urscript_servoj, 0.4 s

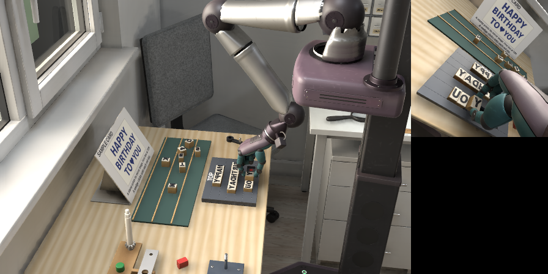R joints 13 100 -1 123 -13 -79 -14, 273 7 41, 0 0 -100, 99 15 0, 11, tips 15 28 124, 15 64 125, 7 44 63, -10 42 56, -22 42 51. Torso joints 914. Base. Camera 11 1352 986, 25 -82 -51, -96 -29 0
servoj([0.2196, 1.7445, -0.0098, 2.1535, -0.2302, -1.3787, -0.2438])
rq_move(226)
set_thumb([0.015, 0.028, 0.124])
set_index([0.015, 0.064, 0.125])
set_middle([0.007, 0.044, 0.063])
set_ring([-0.010, 0.042, 0.056])
set_little([-0.022, 0.042, 0.051])
set_torso([0.914])
set_base([0.000, 0.000, 0.0000])

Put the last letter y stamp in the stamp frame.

servoj([0.2224, 1.7578, -0.0032, 2.1360, -0.2192, -1.3733, -0.2415])
rq_move(255)
set_thumb([0.016, 0.041, 0.120])
set_index([0.017, 0.051, 0.121])
set_middle([0.007, 0.044, 0.064])
set_base([0.000, 0.000, 0.0001])
